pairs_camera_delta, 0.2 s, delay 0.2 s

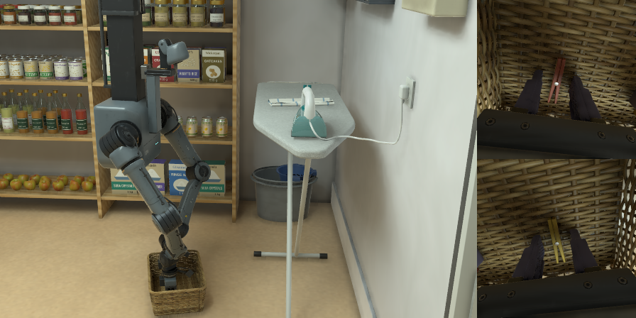R -300 621 2419, -1 95 32, 18 32 -93, 40. L -326 574 2557, -1 95 32, 18 31 -93, 40. Base. Camera 1383, 1 -95 -32

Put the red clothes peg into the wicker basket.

R: position x=+0 y=-57 z=-20 | L: position x=+1 y=-57 z=-19
